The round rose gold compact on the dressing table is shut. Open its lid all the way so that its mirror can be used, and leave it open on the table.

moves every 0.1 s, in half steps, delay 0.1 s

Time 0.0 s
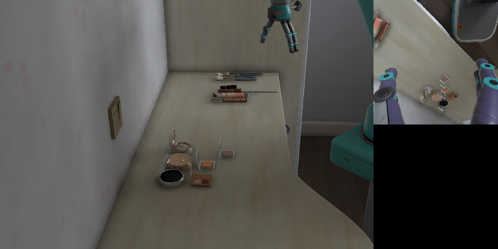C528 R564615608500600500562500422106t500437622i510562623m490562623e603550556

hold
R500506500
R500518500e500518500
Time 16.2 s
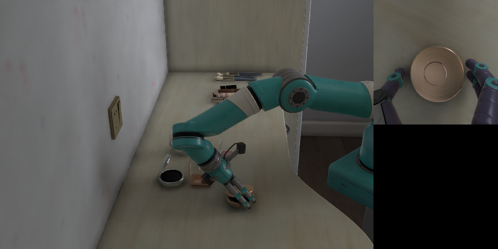C528 R526680507554583515538493408086t500450622i510548624m490551623e555612512

R502478492516490529500m500499500
R502478492516488531500t500501501i500500499m500498500
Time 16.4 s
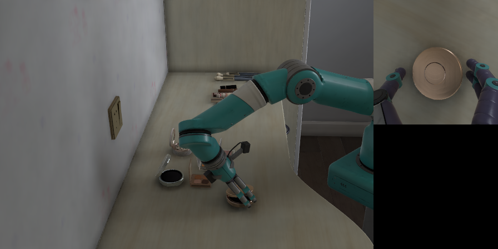C528 R526678507545586522541502409086t500450622i510549624m490550623e558606510

R504480493517488532500
R505482491517490532500t500505500i500497500m500497500
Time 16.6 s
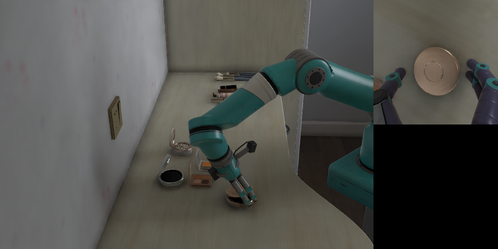C528 R526676506534589529544512411085t500450622i510549623m490549623e562599508

R506486488518490530500i500494500m500496500
R509490487518490530500t500507500i500490501m500492500
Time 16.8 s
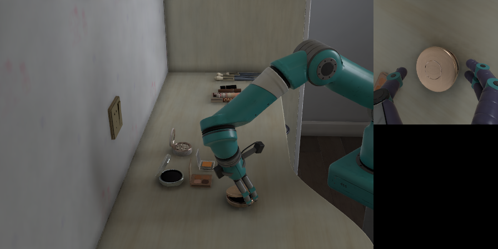C528 R526674505523591536545522414081t500453622i510548623m490548623e567593506

R511494488518488530500t500508500i500495500m500490500
R511496488518490530500t500508500i500492500
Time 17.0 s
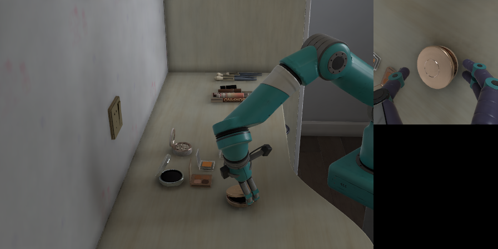C528 R527673504511590542546533417072t500456622i510542623m490544623e571589504

R510500485518490530500t500507500i500495500m500490500
R512502486516490529500t500506500i500492500m500492500
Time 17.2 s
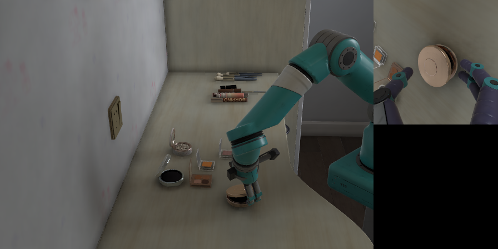C528 R528673503500587549544544422063t500461622i510539623m490538623e574586501

R511506488516488531500t500506500i500488500m500489500
R511506488517488532500t500506500i500488500
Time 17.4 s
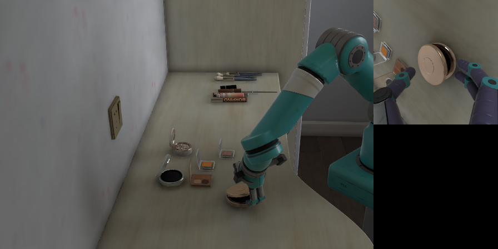C528 R529673501489584553542553426055t500464622i510535623m490533623e578585499

R511508488518490530500t500509500i500488500m500489500
R512510490515492528500t500511500i500495500m500495500
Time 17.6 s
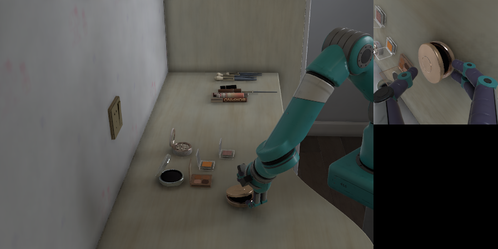C528 R529674500479580557540560430047t500467622i510529623m490529623e580584496

R507506495509494518500t500505500i500495500m500495500
Rt500505500m500497500
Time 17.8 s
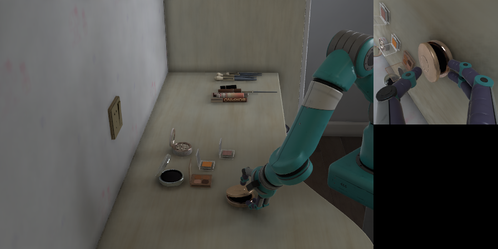C528 R530675499468573561535569436035t500475623i510523623m490524623e582584493

Rt500506499i500494499m500494499
Rt500503500i500499500m500498500
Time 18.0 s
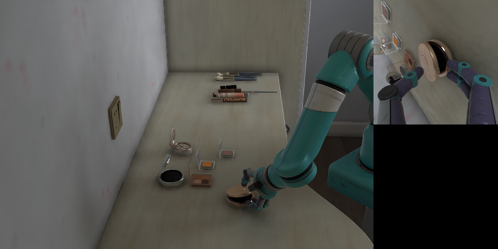C528 R531675499467572561534570437031t500476623i510521623m490522623e583584492

R499502502
R492502511500498500500m500501500
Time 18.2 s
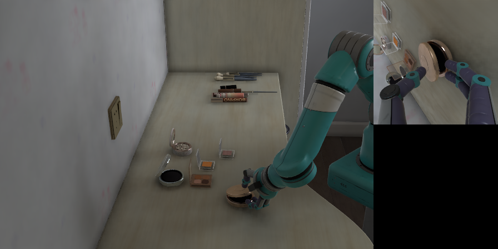C528 R531675499467572561534569437026t500479622i510520623m490520623e583584492

R485500519500494500500
R487490520
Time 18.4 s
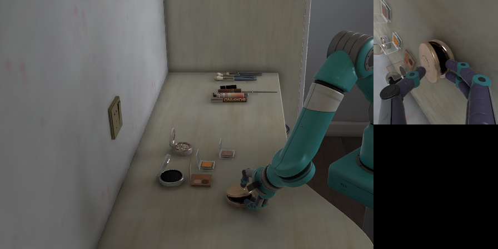C528 R529675500466572561535569437027t500479622i510520623m490520623e582584493

R492480516
R494472512
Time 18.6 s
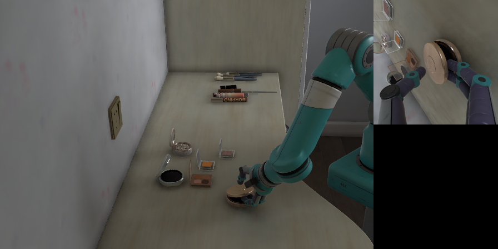C528 R528674502465572560536569438028t500479622i510521623m490520623e582583494

R492470511
R491472513
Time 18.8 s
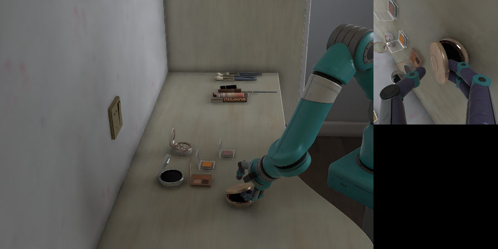C528 R527671504465572560536569437028t500479622i510521623m490521623e583582496

R490474515
R490476519
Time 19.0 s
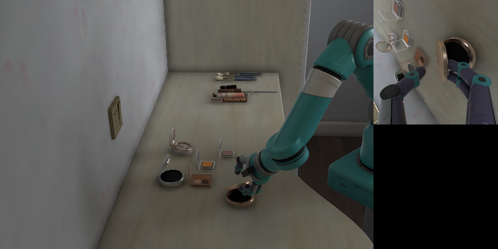C528 R527668505465572560536569438028t500479622i510521623m490521623e584580498

R492478516t500505500i500495500m500496500
R507488486t500505498i500496499m500497499
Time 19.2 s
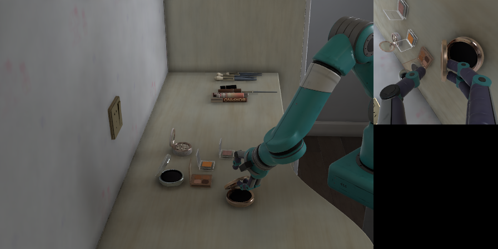C528 R525665507465572560536569437028t500479622i510521623m490521623e584579499

R526502455t500514495i500489497m500490497
R530522448t500522490i500483493m500483494
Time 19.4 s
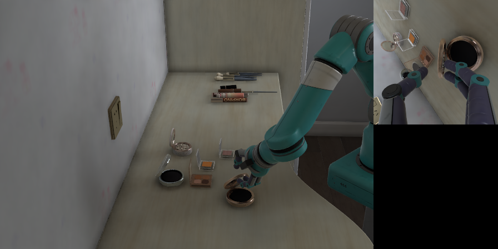C528 R527664505465572560536569437021t500483622i510517623m490518623e585578500

R521536464t500527484i500477489m500477490
R506544488497500496500t500494503i500503502m500504502
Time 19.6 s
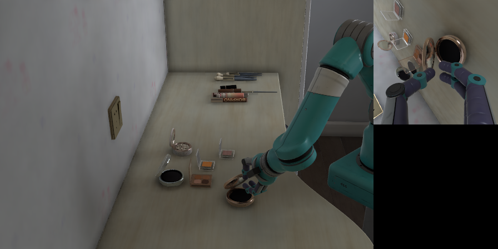C528 R530667500465572560536570438000t500497616i510507619m490508619e586579496

R497542505494500495500t500485508i500509505m500509505
R495526509
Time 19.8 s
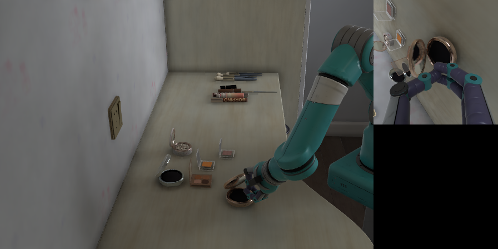C528 R530672499466573560537569437000t500497616i510506620m490507620e584582494

R497510505
Ri500502501
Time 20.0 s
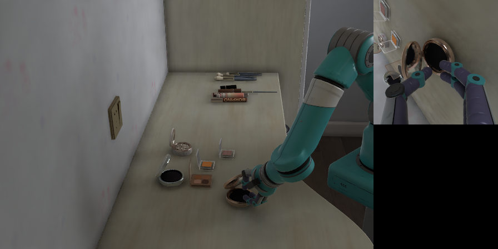C528 R530674500467574558537567436010t500488621i510512622m490512622e583583494

hold
R499500502
R495508509496502500500
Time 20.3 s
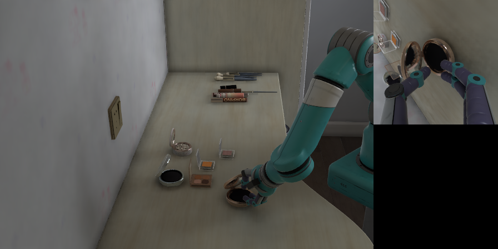C528 R530674500467574558537567436014t500485622i510513623m490513623e583583494

R492516516492504498500
R493516514493502496500
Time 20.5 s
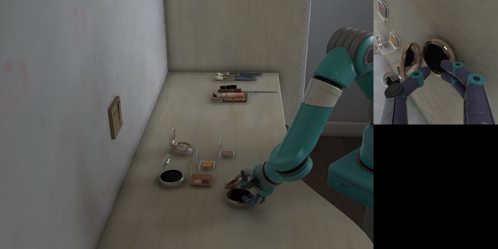C528 R529675501467575557537566434014t500485622i510514623m490513623e582583494

R496512507495500497500t500495500i500505500m500505500
R496504507493500496500i500506500m500506500
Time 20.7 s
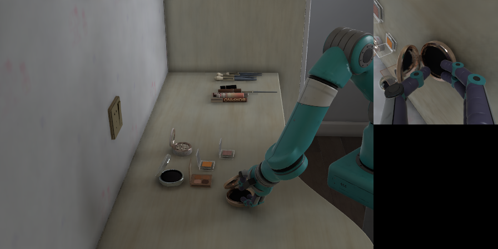C528 R528677502469577556537564433014t500485622i510513623m490513623e581583496

R495498509493500496500
R495494509504500502500t500493500i500512501m500512501
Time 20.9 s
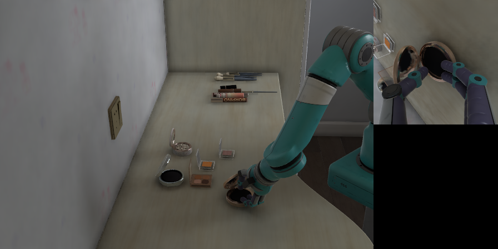C528 R528677503469578554538562431017t500482622i510514622m490514622e581583497

R497494505514500507500t500496500
R495492504514500507500t500490500i500517500m500516500
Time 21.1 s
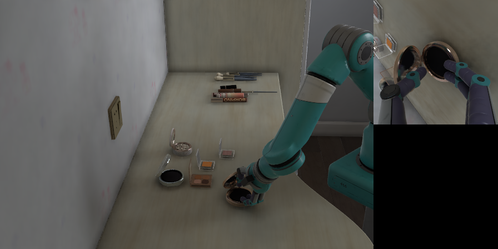C528 R528676504469577555537564432027t500478622i510519623m490520623e581583497

R495492506509500505500t500496500i500512500m500512500
R495494509502500501500t500489500i500520499m500519499
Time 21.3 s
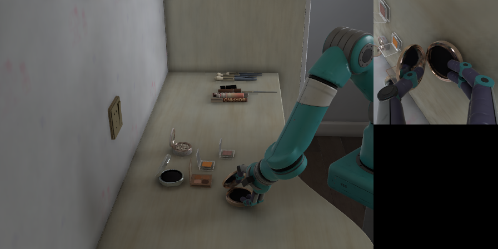C528 R527675504467574559536567435037t500474622i510525623m490525623e581583496

R495494509496500498500t500496500i500514500m500513500
R495494509493500496500t500489500i500521499m500521499
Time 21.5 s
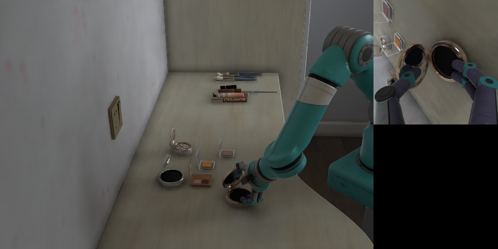C528 R527674505467574559536567435046t500470622i510531622m490531622e581583496

R495496509489500494500i500519499m500518499
R496492507483500489500i500517499m500516499
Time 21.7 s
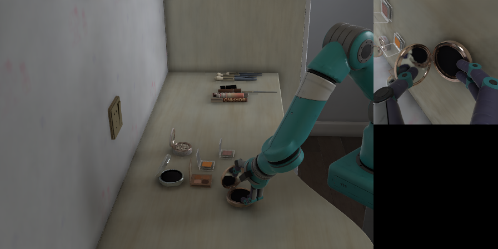C528 R526673506468576556537565433058t500466622i510537622m490538622e581582498

R497490505480500487500m500512499
R496490503484500492500i500508499
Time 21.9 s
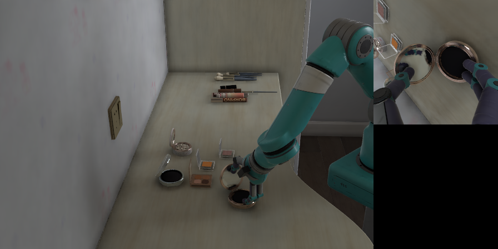C528 R526673507471580553539560430068t500462622i510544622m490545622e582580501

Rt500504500i500494501m500494501
Rt500515499i500481502m500481502
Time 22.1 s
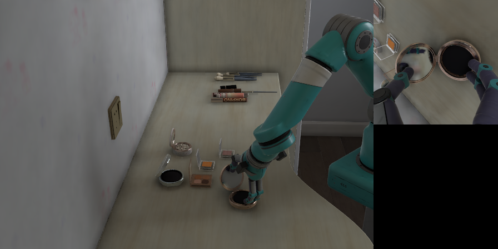C528 R526672507474584547541554426075t500461622i510551621m490551621e582579503

Rt500499500i500493501m500493501
Ri500494500m500494500
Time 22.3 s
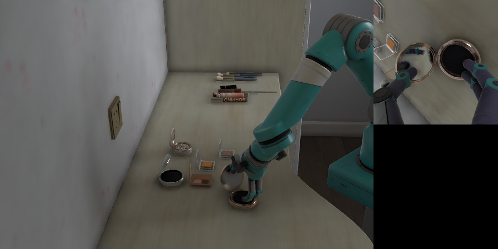C528 R526672507474584547541554426057t500469622i510541623m490541623e582578504

R500498504496498498500t500502500i500492500m500492500
R497496510491498495500t500494500i500498500m500499500
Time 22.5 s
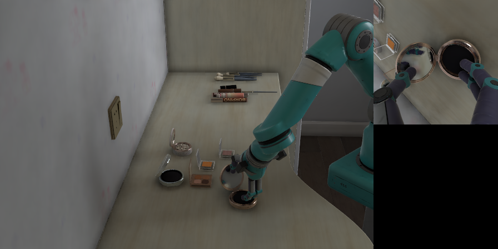C528 R526672507474584547541554426061t500465622i510540623m490540623e582578504

R492498516489498492500t500502500i500495500m500495500
R488504519489500492500t500495500i500503500m500503500
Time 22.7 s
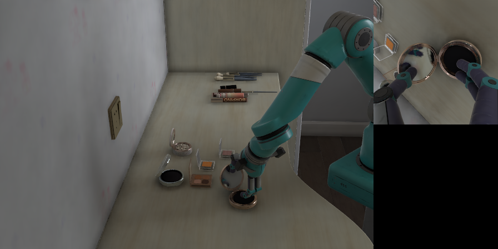C528 R525671508475587543543550424057t500464622i510536623m490536623e583577505

R489506517489500494500
hold
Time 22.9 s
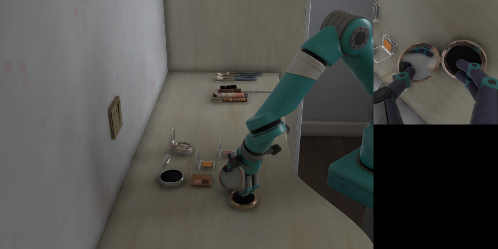C528 R524672510478589540544545423059t500463622i510536623m490536623e582577507

R507498490
R516494474504500502500
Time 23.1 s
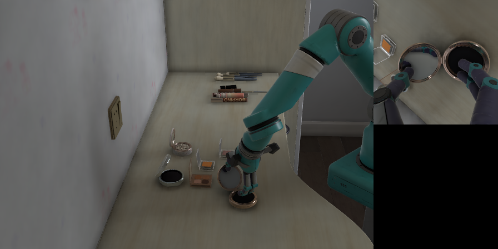C528 R524672511478590538545544422062t500462622i510538623m490538623e581577509

R514494478
R506496489
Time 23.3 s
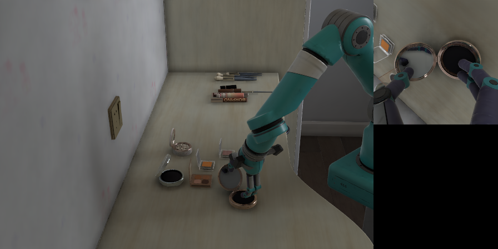C528 R526671507478589539544545423063t500461622i510538623m490538623e582577507

hold
hold
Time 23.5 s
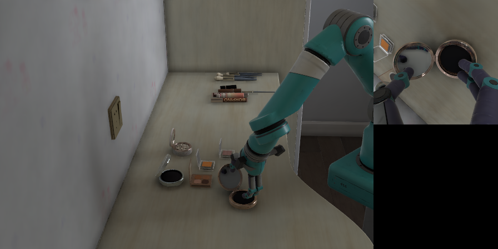C528 R526671507478589539544545423063t500461622i510538623m490538623e583577506

R501502498493514505500t500497500i500503500m500503500
R501506498486526513500t500489500i500511500m500511500
R504506497483532516500i500510500m500510500
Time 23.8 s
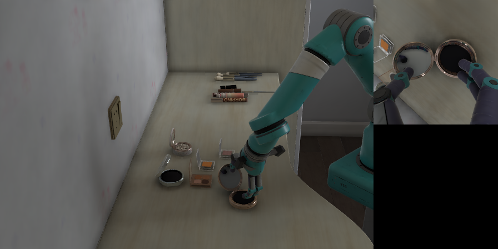C528 R526671507478590539541545420064t500461622i510539623m490539623e583577507

R505506496481532515500
R503506495481530515500
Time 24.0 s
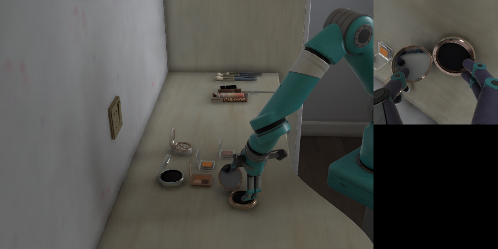C528 R526672506477590536529542414078t500453622i510546623m490546623e583576507

R502506496481530515500
R504506497482532513500
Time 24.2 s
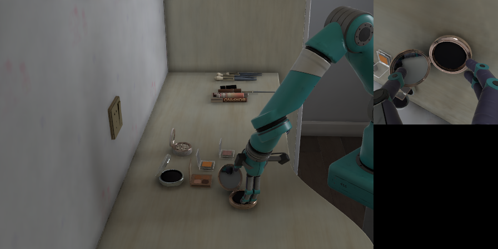C528 R527673506476591532516537408083t500451622i510548623m490548623e584576508

R504506497484532514500
R503506495483530516500
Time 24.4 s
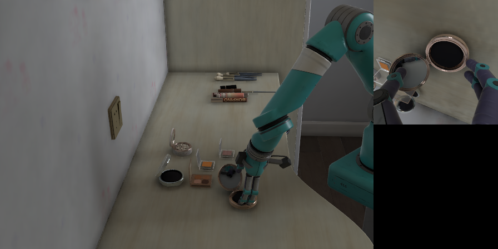C528 R527673505474592529504531405083t500451622i510548623m490548623e584575509

R503506495481530515500
R505506496481532515500
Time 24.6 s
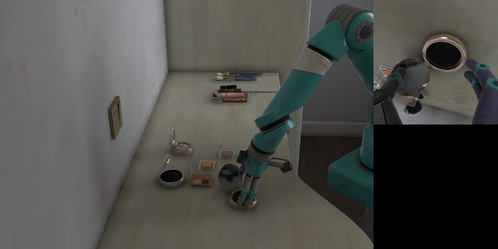C528 R527674505472592526491525404084t500450622i510548623m490548623e585574509

R504506497483532516500
R505506496483530516500
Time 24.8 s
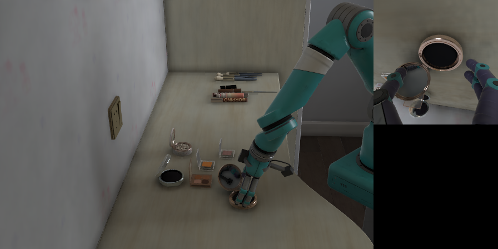C528 R528675504470593523479517404084t500450622i510548623m490548623e586574510

R503508495482530513500
R502508496482532513500
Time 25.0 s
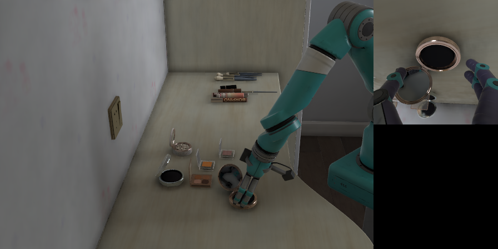C528 R528675504467592521467510406084t500450622i510548623m490548623e586573510

R503510499484530514500t500503500i500499500m500499500
R503514499488520510500t500502500i500498500m500498500
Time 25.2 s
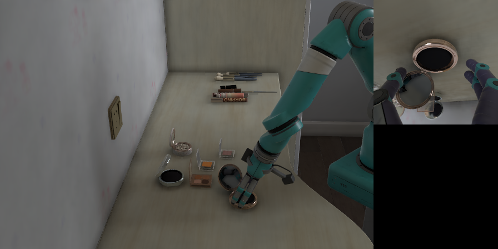C528 R528676503465592519456502410084t500450622i510548623m490548623e586573510

R501518498
R499520502i500499500m500499500
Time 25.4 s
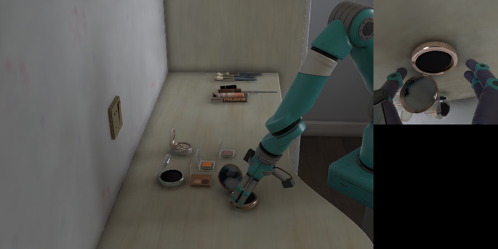C528 R529677503463591518449496414081t500452622i510548623m490548623e586574510

R498520504
R499514502
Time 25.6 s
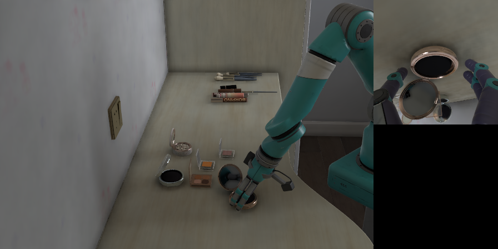C528 R528680503463591517449496414080t500452622i510547623m490547623e585575509

hold
R500500500499500502500
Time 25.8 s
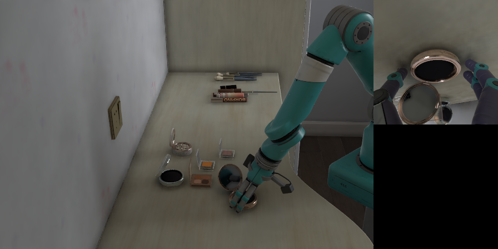C528 R528681504463591517449496414080t500452622i510547623m490547623e584575509

Rt500504500i500496500m500495500
Rt500511500i500488500m500488500
